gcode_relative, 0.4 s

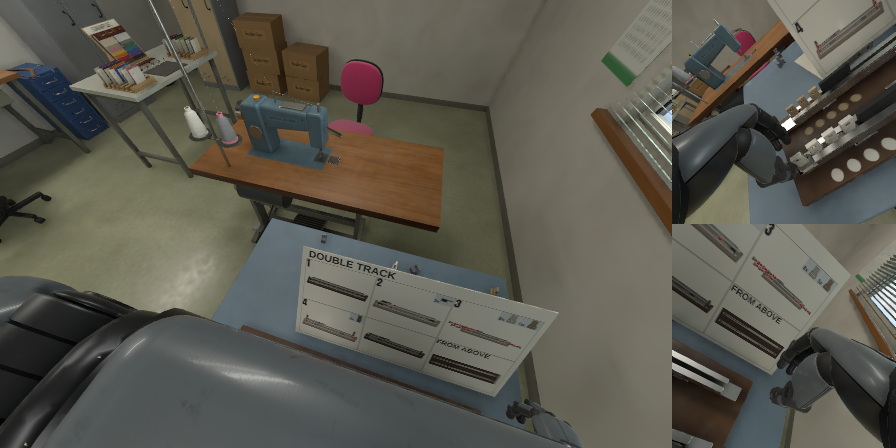R 155 -355 129, 0 0 -100, 100 -9 0, 29, tips 17 24 123, 26 69 125, 6 70 124, -13 40 66. L 83 320 49, 0 0 -100, -100 1 0, 29, tips 17 -24 124, 26 -70 125, 6 -70 125, -13 -40 67. Base. Camera 120 21 744, 56 17 -81, 29 -96 0

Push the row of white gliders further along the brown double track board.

T1 G91 G1 X0.0 Y0.0 Z0.0 A0.0 B0.0 C0.0 S29.6
T2 G91 G1 X0.2 Y-9.5 Z0.0
